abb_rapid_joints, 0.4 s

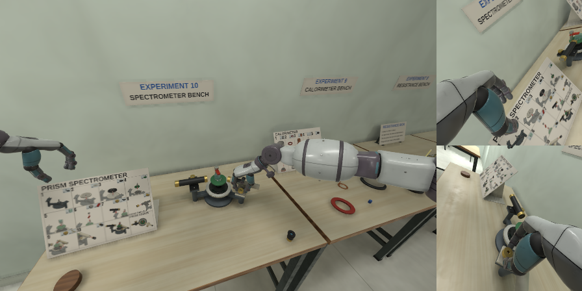R joints 96 59 -99 103 99 -43 -23, 661 -212 1007, -2 0 -100, 49 87 -1, 10, tips 21 39 153, 23 83 155, 9 56 87. L joints 51 68 -16 99 78 -80 -3, 663 517 1207, 0 0 -100, -94 34 0, 52, tips 21 -22 153, 33 -94 154, 9 -95 154. Torso joints 549. Base. Head -9 29. Camera 145 -14 1555, 87 -13 -48, -15 -99 0
T_ROB_R: MoveAbsJ [96.3,58.9,-99.3,103.1,98.7,-42.6,-22.9], vmax, fine, tool0;
T_ROB_R: g_MoveTo 10.2;
T_ROB_R: Set_thumb [21.1,38.8,153.0];
T_ROB_R: Set_index [23.2,83.0,154.6];
T_ROB_R: Set_middle [9.0,56.0,87.3];
T_ROB_L: MoveAbsJ [51.1,68.0,-16.4,98.8,77.6,-79.8,-3.4], vmax, fine, tool0;
T_ROB_L: g_MoveTo 51.9;
T_ROB_L: Set_thumb [21.4,-21.9,153.1];
T_ROB_L: Set_index [33.3,-93.8,154.3];
T_ROB_L: Set_middle [9.0,-94.5,154.2];
Set_torso [548.8];
Set_base [0.0,0.0,0.0];
Set_head [-8.6,28.8];

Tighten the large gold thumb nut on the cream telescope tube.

T_ROB_R: MoveAbsJ [96.3,58.8,-99.3,103.2,98.6,-42.7,-22.7], vmax, fine, tool0;
T_ROB_R: g_MoveTo 12.8;
T_ROB_R: Set_thumb [8.5,38.5,152.9];
T_ROB_R: Set_index [36.1,83.2,154.6];
T_ROB_R: Set_middle [9.0,56.0,87.0];
T_ROB_L: g_MoveTo 52.4;
T_ROB_L: Set_thumb [21.1,-21.3,152.9];
T_ROB_L: Set_middle [9.3,-95.1,154.4];
Set_base [0.0,0.1,0.0];
Set_head [-8.7,28.8];
